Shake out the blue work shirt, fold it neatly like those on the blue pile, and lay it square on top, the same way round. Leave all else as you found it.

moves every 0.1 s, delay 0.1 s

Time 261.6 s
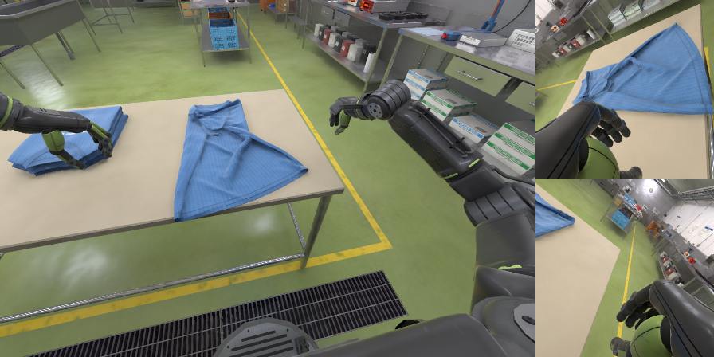C547 R559593389497597526488474596020t515529625i521565626m504565625r487565622l472567609e607577295 L399580343500600500435500424041t515481624i521425625m504425625r488425622l472422609e371555256 E489547

E537500
hold
hold
hold
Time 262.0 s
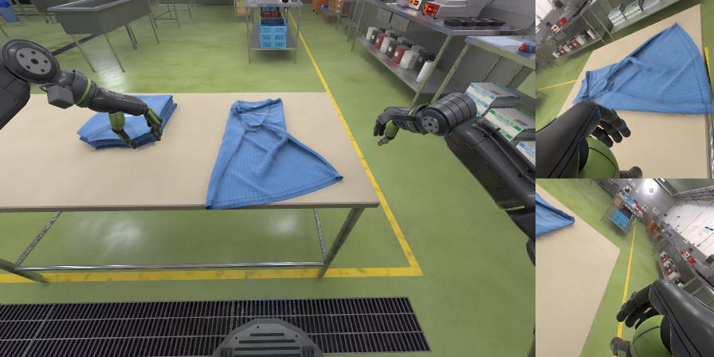C548 R587593376501597526506474596020t515529625i521565626m504565625r487565622l472567609e617577274 L421580359500600500423500437041t515481624i521425625m504425625r488425622l472422609e379555279 E500547

hold
hold
hold
R496499499499503500500t500499500i500501500r500501500l501501500
R491500499498507501500t500497500i500502500m500502500r500503500l501502500
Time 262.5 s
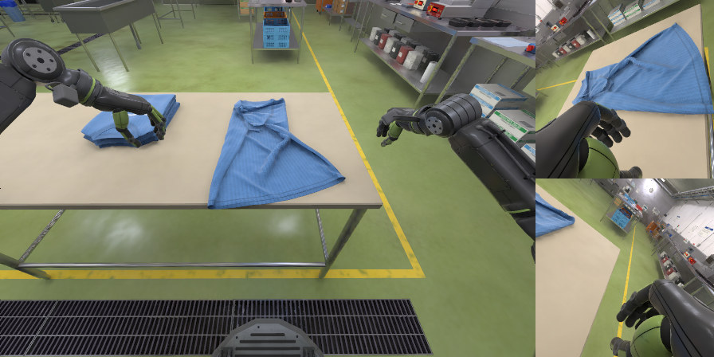C547 R588593375502597525507475596020t515529625i521565626m504565625r487565622l472567609e618577274 L422580359500600500422500437041t515481624i521425625m504425625r488425622l472422609e379555280 E500547

R486500500497510501500l500502500
R483500500496513501500t500497500i500503500m500503500r500503500l500503500
R482501500496515501500
R482503500496515501500t501497500i500503500m500503500r500503500l500503500
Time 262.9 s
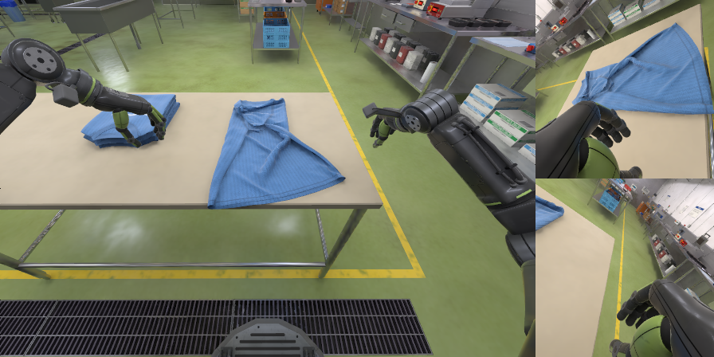C548 R582594375504598520524480595026t514526625i521567626m504568625r487568622l473570609e613578280 L422580359500600500422500437041t515481624i521425625m504425625r488425622l472422609e379555280 E500547

R483503500496515501500r500502500
R484503499496514501500t500497500i500503500m500503500r500503500l500503500
R485503499496514502500
R486505499496514502500t500497500i500503500m500503500r500502500l500503500
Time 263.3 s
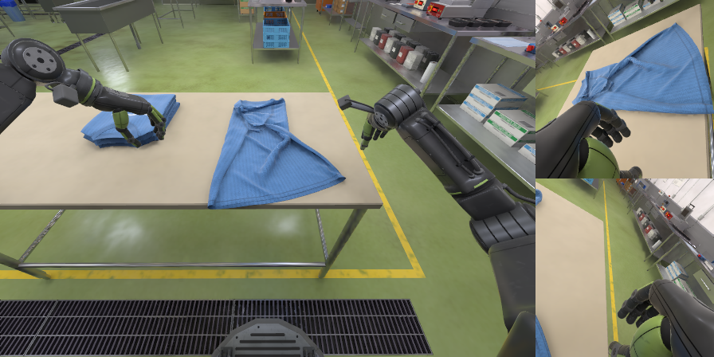C548 R574596375505599513545486588032t515523625i521571626m504571625r487571622l473573609e604579288 L422580359500600500422500437041t515481624i521425625m504425625r488425622l472422609e379555280 E500547

R487505499496514501500
R488505499497515501500t500498500r500502500
R489506497498515502500r500501500
R489507496498515502500t500499500i500501500m500501500r500501500l500501500
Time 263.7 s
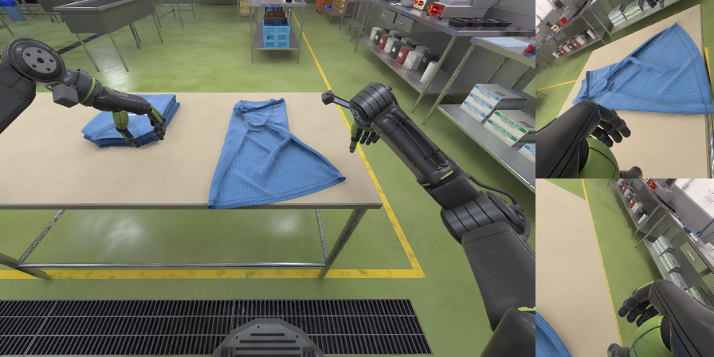C548 R569599375505600506564492577037t515521625i521573626m504573625r487574622l472575609e595580295 L422580359500600500422500437041t515481624i521425625m504425625r488425622l472422609e379555280 E500547

R490508495498515501500
R491509494499515501500t500499500r500501500l500501500
R491511493499515502500t500499500
R491512493499515502500t500499500i500501500m500501500r500501500l500501500e487501505
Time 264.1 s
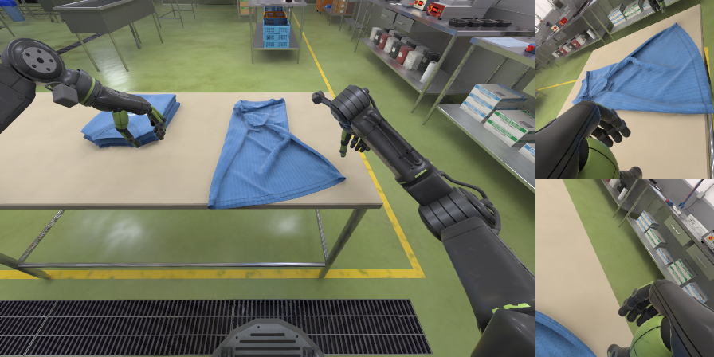C548 R564603373503600503580495560039t515520625i521574626m504574625r487574622l472576609e587582299 L422580359500600500422500437041t515481624i521425625m504425625r488425622l472422609e379555280 E500547

R492512492499514502500t500499500e494492506
R493512492498514502500t500499500r500501500l500501500e502480507
R496510492498512502500e504480506
R498506494499509501500e502485504
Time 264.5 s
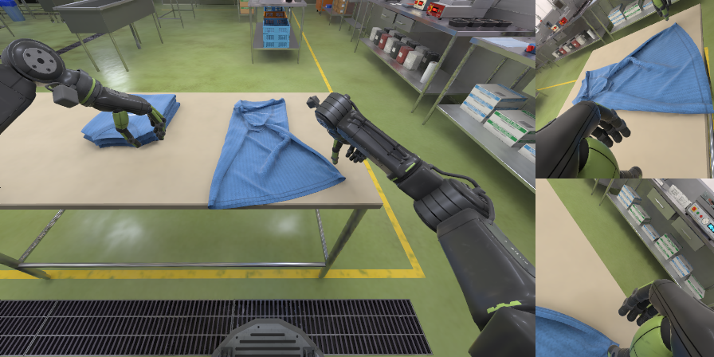C548 R560609369501600500591499541041t515519624i521575626m504575625r487575622l472577609e585579301 L422580359500600500422500437041t515481624i521425625m504425625r488425622l472422609e379555279 E500547

R500503497
hold
R501499499500500501500
hold
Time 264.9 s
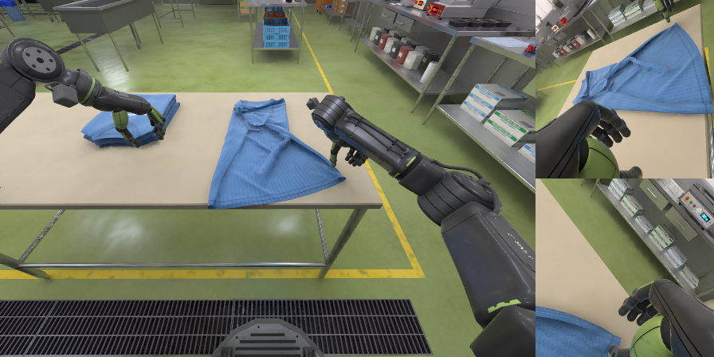C548 R560610369500600500593500536041t515519624i521575626m504575625r487576622l472577609e585575302 L422580359500600500422500437041t515481624i521425625m504425625r488425622l472422609e379555280 E500547

R501500499
R501504499
R500508499
R500513499
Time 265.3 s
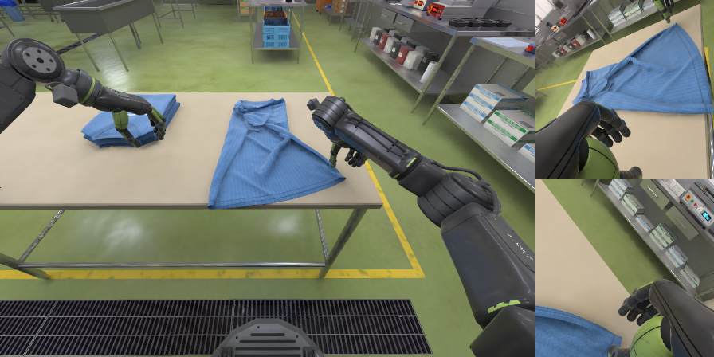C548 R560611369500600500593500536041t515519624i521575626m504575625r487576622l472577609e586576302 L422580359500600500422500437041t515481624i521425625m504425625r488425622l472422609e379555280 E500547

R500516499
R500518499
R500518499
R501514499
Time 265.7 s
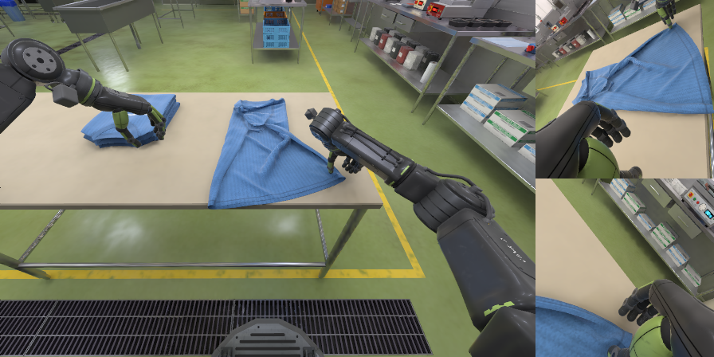C548 R559619368500600500593500536041t515519624i521575626m504575625r487576622l472577609e585579301 L422580359500600500422500437041t515481624i521425625m504425625r488425622l472422609e379555280 E500547

R500510499
R500505499
hold
Rt501499500
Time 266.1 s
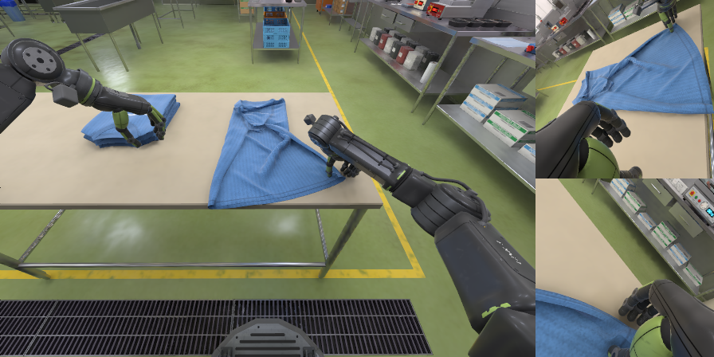C547 R559623369500600500593500536040t514519624i521575626m504575625r487576622l472577609e585581301 L422580359500600500422500437041t515481624i521425625m504425625r488425622l472422609e379555280 E500547

hold
Rt501500500i500498499r500496500l500496500
Rt501505500i500496499m500499500r500493500l500493500
Rt501503500i500497500m500496500r500497500l500497500
Rt501507499i500497500m500498500r500497500l500497500
Rt500501500i500500501m500498500r500502500l500502500
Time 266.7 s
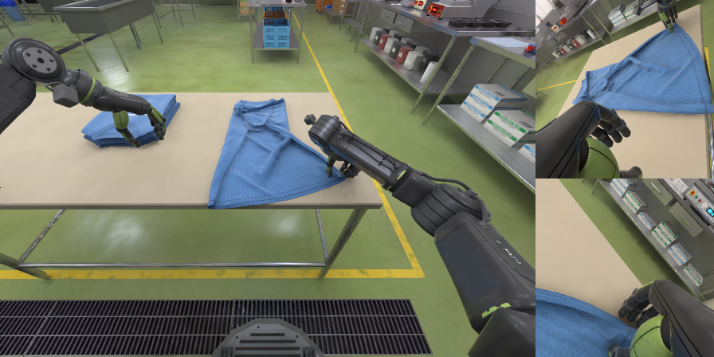C547 R559623369500600500593500536036t515522624i521571625m504574625r487570622l472572609e585581301 L422580359500600500422500437041t515481624i521425625m504425625r488425622l472422609e379555280 E500547

Rt500505500i500498500r500496500l500497500
Rt501509498i500495499m500497499l500496500
Rt501516497i500491498m500495499r500495500
Rt501516496i500491498m500495499r500497500l500497500
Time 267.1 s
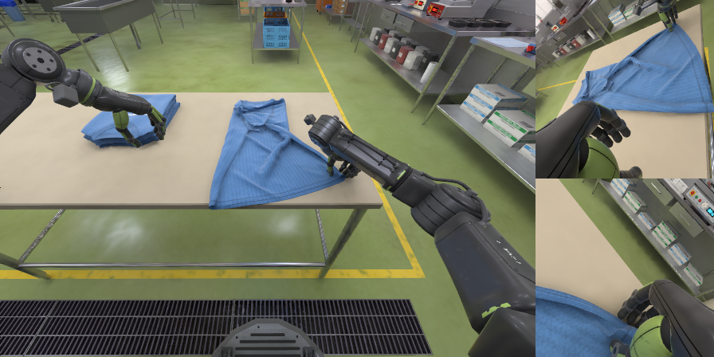C548 R559623369500600500593500536025t515529623i521567625m504571625r487567622l472569609e585581301 L422580359500600500422500437041t515481624i521425625m504425625r488425622l472422609e379555280 E500547

Rt501512497i500493498m500495499r500497500l500497500
Rt501507498i500495499m500496499r500496500l500496500
Rt500502500m500497500
Rt500503500i499497500m500497500r500497500l500497500
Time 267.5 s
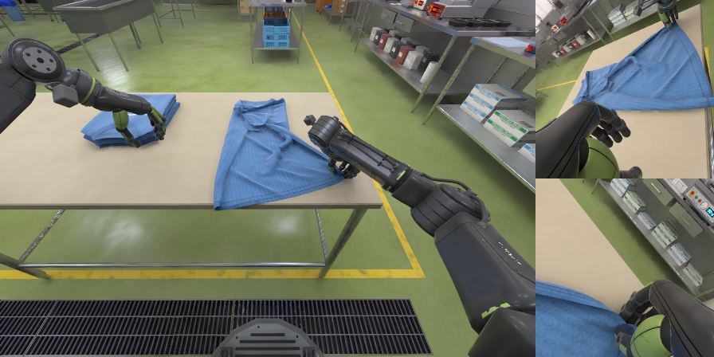C548 R559623369500600500593500536005t516542620i521560623m504565623r487563622l472565609e584581300 L422580359500600500422500437041t515481624i521425625m504425625r488425622l472422609e379555280 E500547

Ri499497499r500498500l500497500
Rt500506498i500495499m500497500r500497500
Ri500494499m500497500r500497500l500497500
Rt501508497i500493499m500496500
Rt501511496i500491498m500496499r500498500
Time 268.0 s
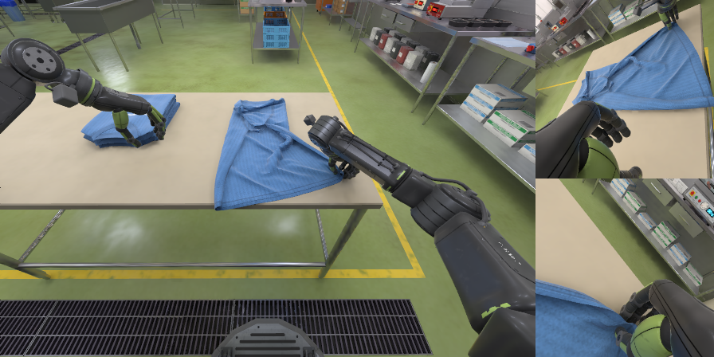C548 R559623369500600500593500536002t516543621i521558624m504561624r487559622l472561609e584581300 L422580359500600500422500437041t515481624i521425625m504425625r488425622l472422609e379555280 E500547

Rt501515494i500490497m500495499r500498500l501498500
Ri499489496r500497500l501497500
Rt502518492i499487495m500494498
Rt502520491i499486495r500498500l500498500
Rt502521490i499485494m501493497
Rt502522489i499484493r500498500l500499500
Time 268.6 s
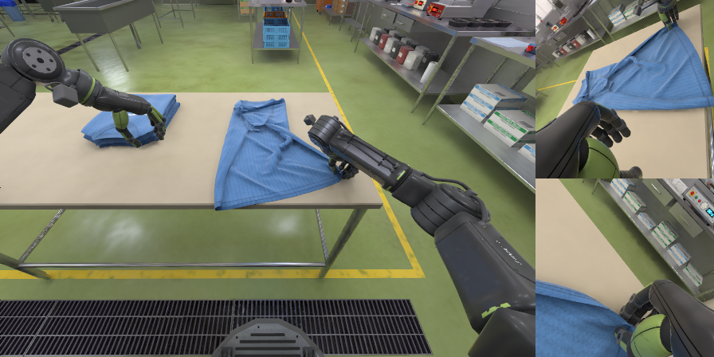C548 R559623369500600500593500536000t516543621i521558625m504559624r487555622l473557609e584581301 L422580359500600500422500437041t515481624i521425625m504425625r488425622l472422609e379555280 E500547

Ri499483493m501492497l500499500
hold
hold
Rt502523489l500499500
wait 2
Ri499482493m500492497r500499500
Rt502523488
hold
Rm500491496l500499500
Rt502524488
R501500498i498481493r500499500
R501498495500500501500
R500495491499501502500
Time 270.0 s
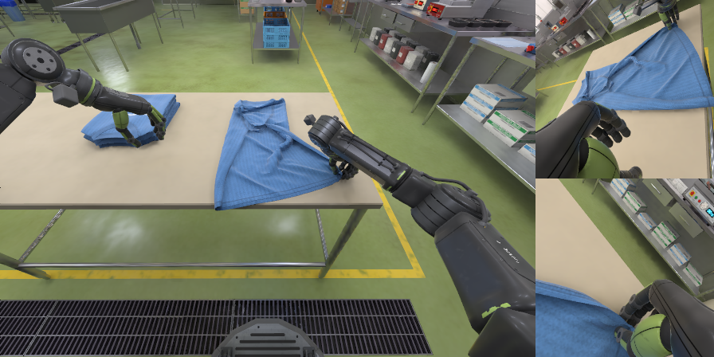C548 R559623368500600500593500536000t516543622i520558626m504558625r487553622l472554609e585581300 L422580359500600500422500437041t515481624i521425625m504425625r488425622l472422609e379555280 E500547

R499493486498502503500i501481492l500499500
R498491482499503505500r500499499e510496497
R496493480499504505500t503525487e512491498
R494496480499504504500e510487500
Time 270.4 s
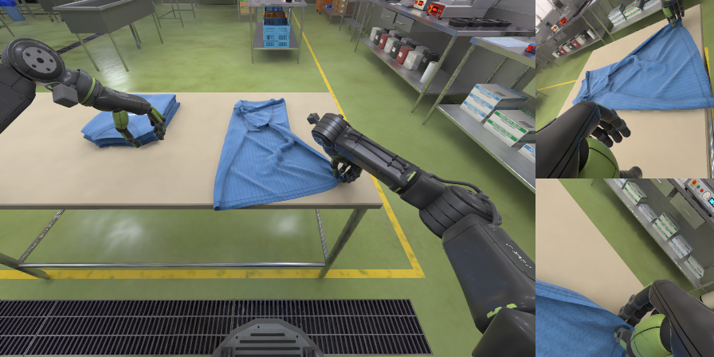C548 R558620362494600499594506532000t517543622i522558626m504558625r487552621l472553609e588581299 L422580359500600500422500437041t515481624i521425625m504425625r488425622l472422609e379555280 E500547

R492497480498504503500e509484501
R491498480498504503500e506485502
R489499480499505503500e504487502
R489499480499505503500e503488502
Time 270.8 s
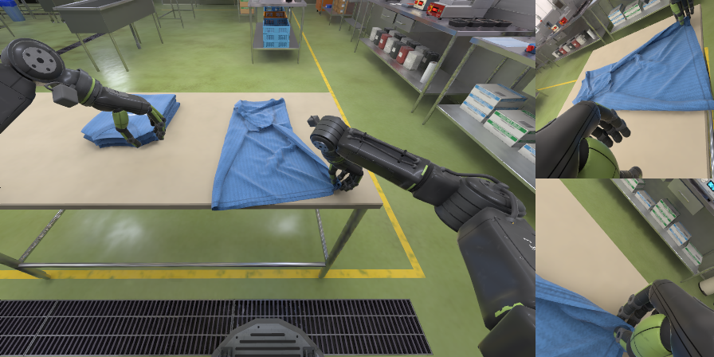C548 R553619353489599497596511526000t517543622i523558626m504558625r487551621l472553609e592575299 L422580359500600500422500437041t515481624i521425625m504425625r488425622l472422609e379555280 E500547

R489499481499505503500e502490502
R489499481499505503500e501491502
R488499482499505502500e499490503
R487499483499505502500e496492504
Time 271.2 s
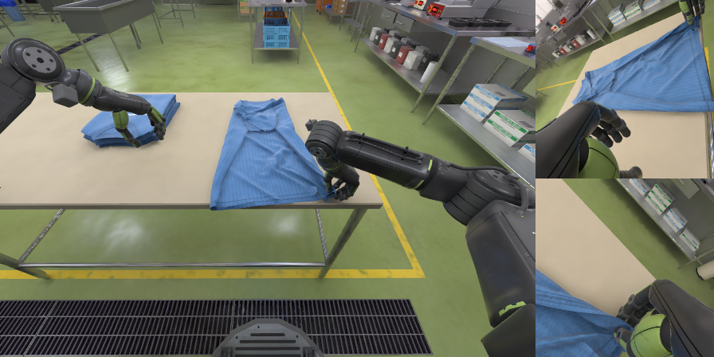C548 R548619345485599498597515518000t517543622i523558626m504558625r487551621l472553609e593570300 L422580359500600499422500437041t515481624i521425625m504425625r488425622l472422609e379555280 E500547

R488499486499504502500e497495503
R492499490500503502500e496496503
R496499494500502501500
R500499497
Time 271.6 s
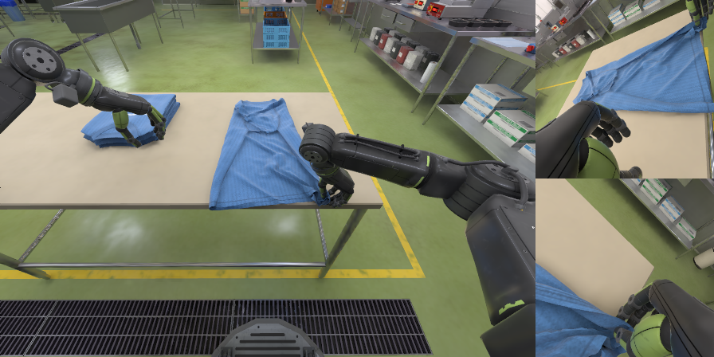C548 R543619340483599498598517512000t517543622i523557626m504558625r487551621l472553609e592568301 L422580359500600500422500437041t515481624i521425625m504425625r488425622l472422609e379555280 E500547

hold
hold
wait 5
L507502498500497500500t500498500i500501500l500501500
L514505497500493500500t500493500i500504500m500502500r500503500l500503500
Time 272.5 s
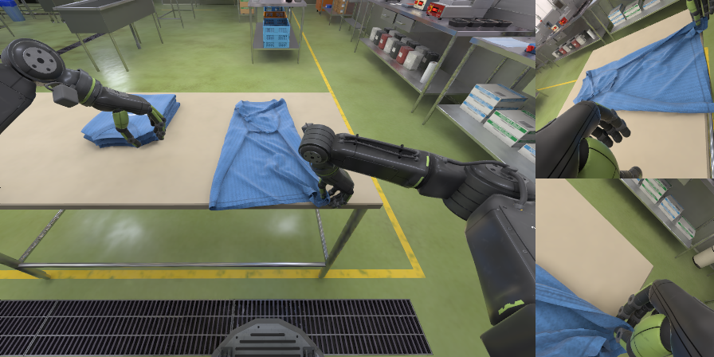C548 R543619340483599498598517512000t517543622i523557626m504558625r487551621l472553609e592568301 L422580359500600500422500437041t515481624i521425625m504425625r488425622l472422609e379555280 E500547

L522509495500489500500t500497500i500502500m500501500
L527511494501486500500t501490498i500506499m500503499r500504500l500504500
L529513494501486500500t500499500i500501500m500501500
L528514494500486500500t501492499i500505499m500502500r500504500l500504500
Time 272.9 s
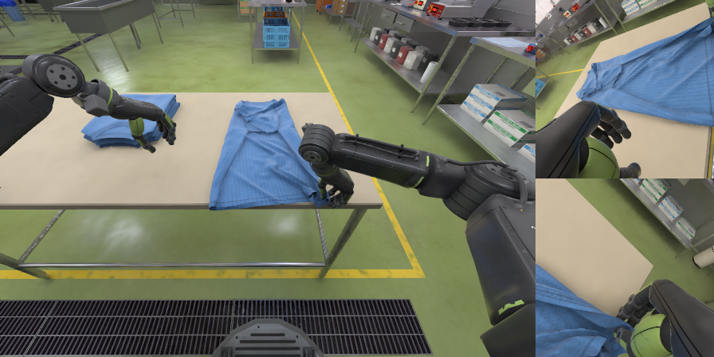C548 R543619340483599498598517512000t517543622i523557626m504558625r487551621l472553609e592568301 L431584358500600500433500426033t515475624i521429625m504426625r488428622l472426609e378556278 E500547

L528513494500485500500t499502502i500502501m500503501
L527513494500485500500t499499501i500503500m500504500r500504500l500504500
L526513494500485500500t499501501i500502500m500504500
R501499499 L526514494500485500500t500497500i500504500m500505500r500504500l500504500
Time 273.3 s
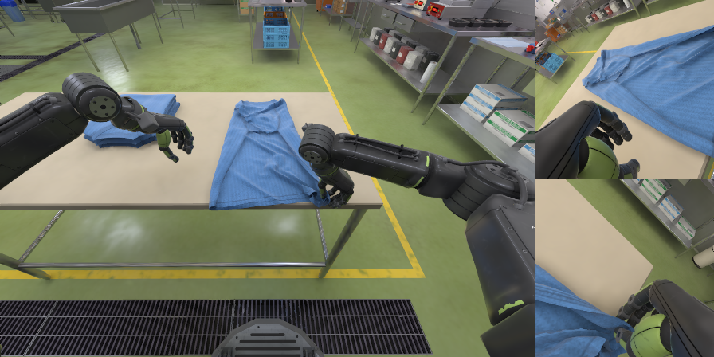C548 R543619340483599498598517512000t517543622i523557626m504558625r487551621l472553609e592568301 L443591355500600500451500413027t515473624i521432625m504430625r488432622l472430609e380558281 E500547

L525513494501485500500m500504500
L524513494501485500500t500496500i500504500m500505500r500504500l500504500e513504515
L524513494500485500500t500499500i500501500m500502500e515503517
L525513494500485500500t500493498i500504499m500502499r500503500l500504500
